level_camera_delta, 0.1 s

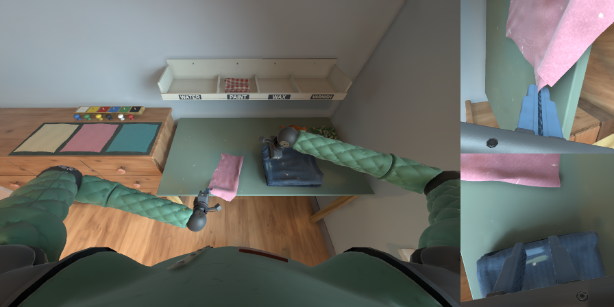R 192 673 511, -26 93 25, -4 -27 96, 30. L -126 805 356, 10 50 86, -10 87 -49, 2. Base. Head 0 52. Camera 1621, 0 79 61, 100 0 0

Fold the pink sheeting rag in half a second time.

R498497499501504505500 L498473510490500499498 B500500500
